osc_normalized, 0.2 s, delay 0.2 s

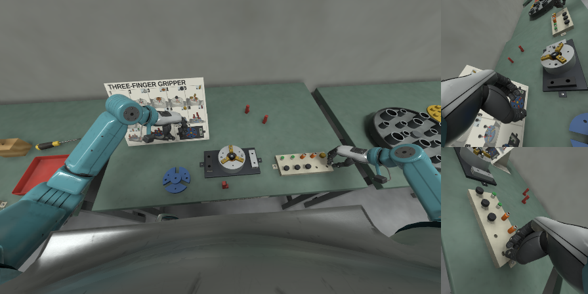R 338 -521 63, 0 0 -100, 86 50 0, 2, tips 16 38 124, 24 54 126, 7 55 126. L 466 139 174, 0 0 -100, -65 76 0, 30, tips 15 -24 124, 24 -69 126, 6 -69 126. Base. Camera 96 -5 651, 53 -4 -85, -8 -100 0

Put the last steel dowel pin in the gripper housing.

[0.018, 0.150, 0.048, -0.012, -0.014, 0.102, 1.00, 0.000, 0.000, 0.000, 0.000, 0.000, 0.000, 0.000, 0.000, 0.000, 0.000, 0.000, 0.000, 0.000, 0.000, 0.000, 0.38, 0.000, 0.000, 0.000, 0.000, 0.000, 0.000, 0.000, 0.000, 0.000, 0.000, 0.000, 0.000]
